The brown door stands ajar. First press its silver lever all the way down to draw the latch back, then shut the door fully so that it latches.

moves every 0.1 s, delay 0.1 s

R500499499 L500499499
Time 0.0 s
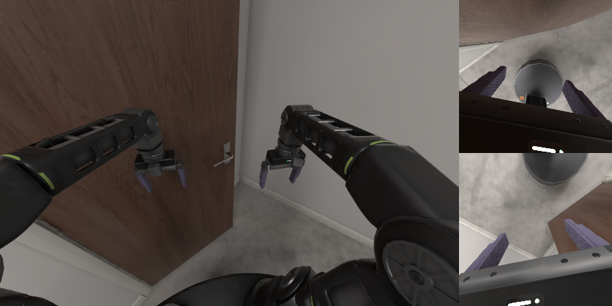C540 R544617341500600500402500480110e551541257 L442617335500600500598500520110e430544252

R501501500500499500500
R503505503501496498500
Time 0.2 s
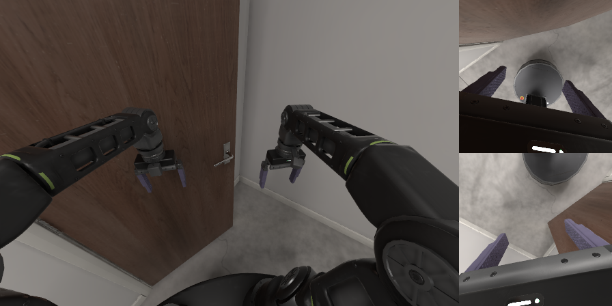C540 R544617341500600500402500479110e551541257 L442617335500600500598500520110e430544252

R506512508501490496500
R509519514502484494500
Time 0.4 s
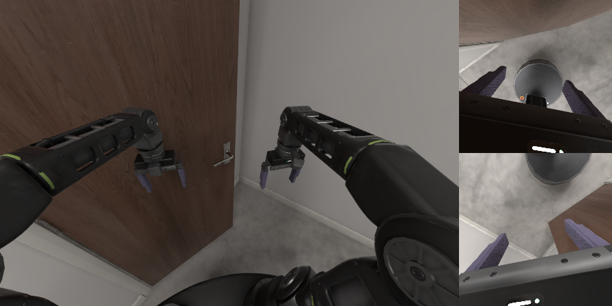C540 R546620343503600501404503472110e553541259 L442617335500600500598500520110e430544252

R509525521503477492500
R505529529505470491500
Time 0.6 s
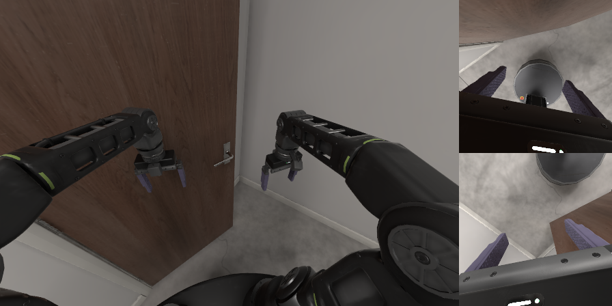C540 R548625347508600503410509457110e557542263 L442617335500600500598500520110e430544252

R498531536508463492500
R488530541511458493500
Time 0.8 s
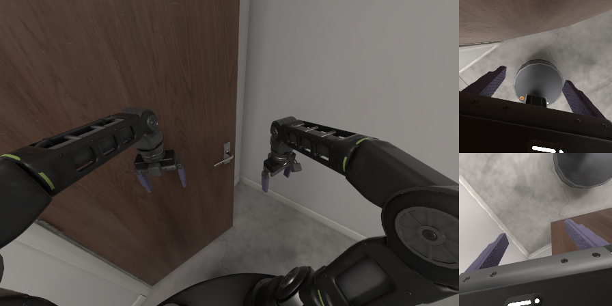C540 R548632355512599511426517435110e564544270 L442617335500600500598500520110e430544252

R473526544514454494500e528514526
R458518544517452496500e530517525
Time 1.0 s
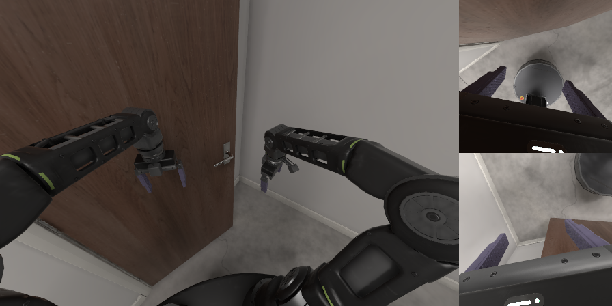C540 R542638365511596524453526416110e571547276 L442617335500600500598500520110e430544252

R445509540520451499500e530520523
R436499533521453501500e528522521
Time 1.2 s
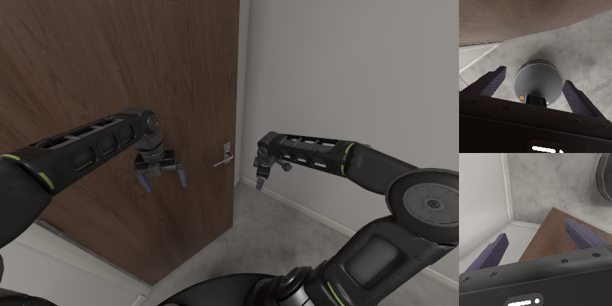C540 R531641374500592539486539409110e578552282 L442617335500600500598500520110e430544252

R433489524522457503500e527523519
R435480515523462504500e524522515
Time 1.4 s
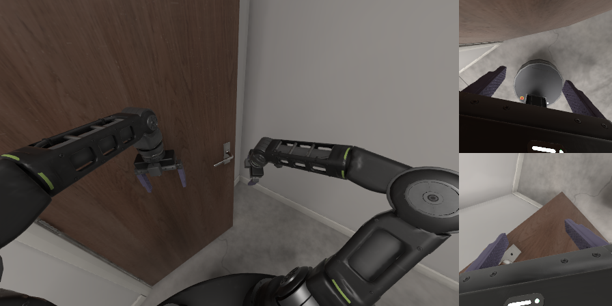C540 R516639379483585550515553416110e584557287 L442617335500600500598500520110e430544252

R444476507521468504500e520520512
R455477502517475504500e516517509
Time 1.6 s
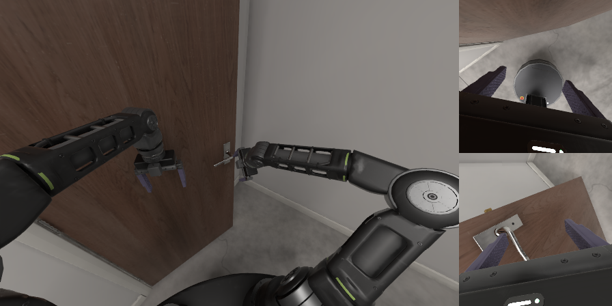C540 R504634381468576557532565431110e588562289 L442617335500600500598500520110e430544252

R469482499513483504500e511513506
R483489498508491502500e507508503
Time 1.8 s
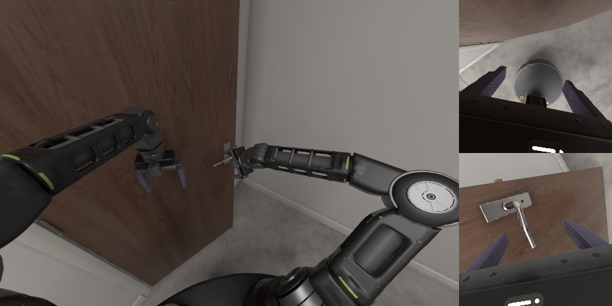C540 R497630381458569559539572443110e590564291 L442617335500600500598500520110e430544252

R493495498e503503502
R498498499e501501501
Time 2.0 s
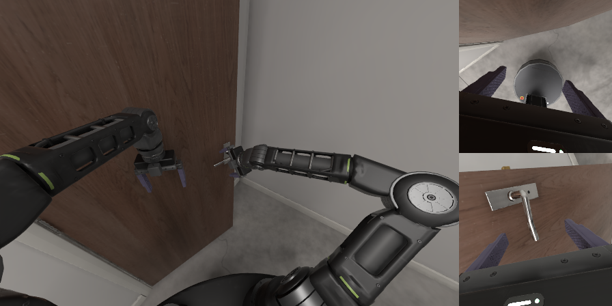C540 R495629381456567560540574446110e591565291 L442617335500600500598500520110e430544252

hold
hold
hold
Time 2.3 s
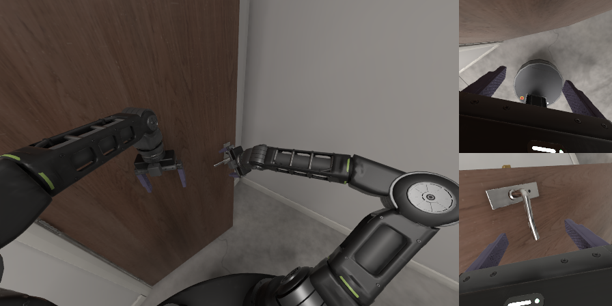C540 R495629381456567560540574446110e591565291 L442617335500600500598500520110e430544252

hold
R500499498
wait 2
R499500500500500500460
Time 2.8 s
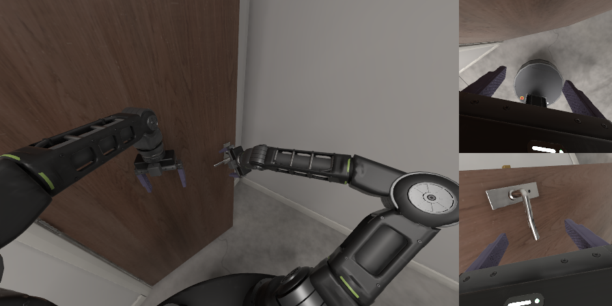C540 R495629381456567560540574446110e591565291 L442617335500600500598500520110e430544252

R495506505500499500460
R491513510500499500460
